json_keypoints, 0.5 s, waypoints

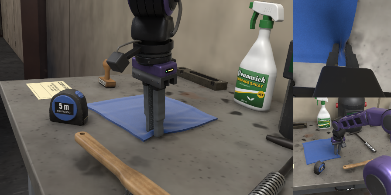R 530 280 15, 14 4 -99, 16 -99 -1, 12. Camera 232 -172 249, 49 81 -30, 86 -50 8
{"arm": {"points": [513.6, 275.9, 134.1, 527.5, 296.2, 15.6, 532.6, 264.3, 15.1]}}

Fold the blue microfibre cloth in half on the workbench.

{"arm": {"points": [513.2, 279.4, 130.2, 527.4, 294.8, 11.4, 531.2, 271.1, 11.2]}}
